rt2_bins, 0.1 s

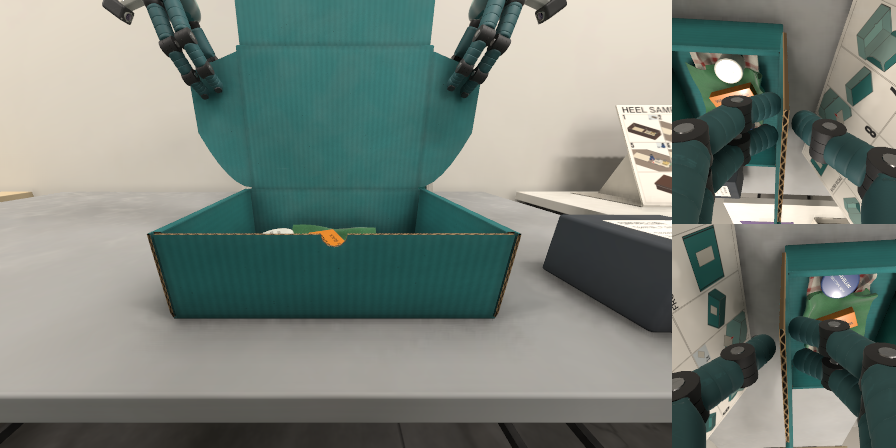R 564 -178 239, 0 34 -94, -100 0 -1, 9, tips 0 -14 145, 12 11 147, -12 13 146. L 565 183 237, 0 -33 -94, 100 0 0, 7, tips 0 14 145, 12 -10 147, -12 -11 147. Base. Head 0 19. Camera 189 0 151, 95 0 -33, 0 -100 0

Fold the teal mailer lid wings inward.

0 128 128 128 128 128 128 251 128 129 128 128 127 128 128 127 128 128 128 128 128 128 128 253 128 127 128 128 126 128 128 129 128 128 128 128 128 128
